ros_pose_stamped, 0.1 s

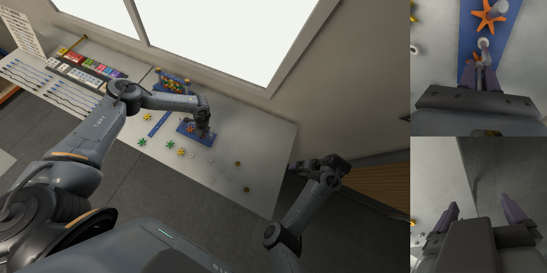R 526 -384 101, 0 0 -100, 0 -100 0, 94. L 494 196 53, 0 0 -100, 100 1 0, 21. Base. Head 28 69. Camera 210 26 849, 32 17 -93, 46 -89 0
right_pose: {position: {x: 0.5255, y: -0.3840, z: 0.1014}, orientation: {x: 1.000, y: 0.000, z: 0.000, w: 0.000}}
right_gripper: {position: 0.0940}
left_pose: {position: {x: 0.4943, y: 0.1965, z: 0.0534}, orientation: {x: -0.702, y: -0.712, z: 0.001, w: 0.001}}
left_gripper: {position: 0.0212}
base: {forward: 0.0000, left: 0.0000, turn_left: 0.000}
head: {pan: 0.482, tilt: 1.200}

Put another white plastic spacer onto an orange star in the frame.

right_pose: {position: {x: 0.5254, y: -0.3840, z: 0.1012}, orientation: {x: 1.000, y: 0.000, z: 0.000, w: 0.000}}
left_pose: {position: {x: 0.4943, y: 0.1965, z: 0.0494}, orientation: {x: -0.702, y: -0.712, z: 0.001, w: 0.000}}
left_gripper: {position: 0.0342}
